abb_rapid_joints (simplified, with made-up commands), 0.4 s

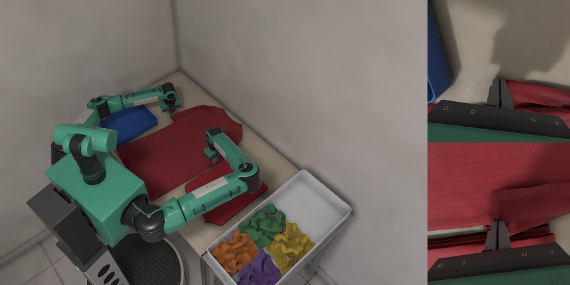R joints 92 26 -112 90 -87 69 -16, 617 -111 32, -1 0 -100, 98 -20 -1, 2. L joints 67 34 -70 69 65 -89 94, 723 296 17, 4 8 -100, 88 -47 0, 2. Torso joints 629. Base. Camera -216 -762 1543, 48 38 -79, 62 -79 0
T_ROB_R: MoveAbsJ [92.4,26.0,-112.5,89.6,-87.3,68.8,-15.6], v10, fine, tool0;
T_ROB_R: g_MoveTo 2.5;
T_ROB_L: MoveAbsJ [66.8,34.2,-69.9,69.4,64.9,-89.4,94.0], v10, fine, tool0;
T_ROB_L: g_MoveTo 2.5;
Set_torso [628.9];
Set_base [0.0,0.0,0.0];

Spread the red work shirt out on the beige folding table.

T_ROB_R: MoveAbsJ [92.7,26.2,-112.3,89.7,-87.1,69.0,-15.8], v10, fine, tool0;
T_ROB_R: g_MoveTo 1.6;
T_ROB_L: MoveAbsJ [67.0,34.0,-69.9,69.0,64.9,-89.6,93.7], v10, fine, tool0;
T_ROB_L: g_MoveTo 2.1;
